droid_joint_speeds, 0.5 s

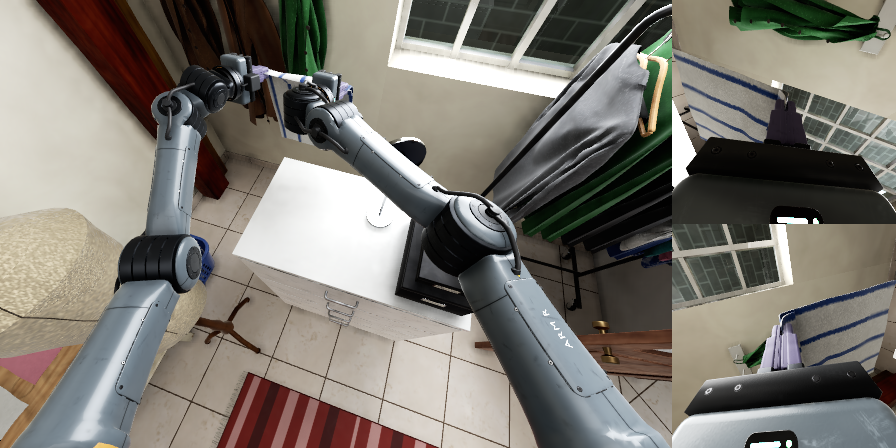R joints 79 -5 -74 44 -12 -73 0, 810 -14 1439, 86 -37 -36, -34 11 -93, 3. L joints 62 7 -2 45 -33 -34 -74, 877 194 1438, 87 -35 -36, 34 -11 93, 3. Torso joints 727. Base. Head 0 63. Camera 223 0 1840, 45 0 -89, 0 -100 0

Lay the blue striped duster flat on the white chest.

[0.00, 0.00, 0.00, 0.00, -0.01, 0.00, 0.00, 0.95, 0.00, 0.00, 0.00, 0.00, 0.00, 0.00, 0.00, 0.95, -0.085, 0.000, 0.000, 0.000, 0.00, 0.00]
